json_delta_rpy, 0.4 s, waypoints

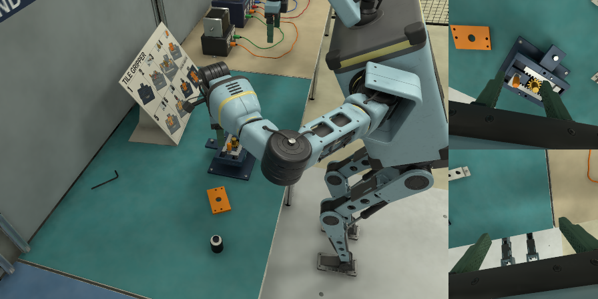R 409 -140 256, 0 0 -100, 0 -100 0, 110. L 474 325 146, 0 0 -100, 34 -94 0, 58. Base. Camera 176 1073 880, 26 -66 -70, -95 -30 -7

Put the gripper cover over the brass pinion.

{"right": {"position": {"x": 0.2, "y": 0.4, "z": -0.2}, "rotation": {"roll": -0.1, "pitch": 0.1, "yaw": 0.0}}, "left": {"position": {"x": -4.6, "y": 95.0, "z": -47.6}, "rotation": {"roll": 0.3, "pitch": 0.1, "yaw": 7.8}, "grip": 1.00}, "base": {"forward": 0.0, "left": 0.1, "turn_left": 0.0}}
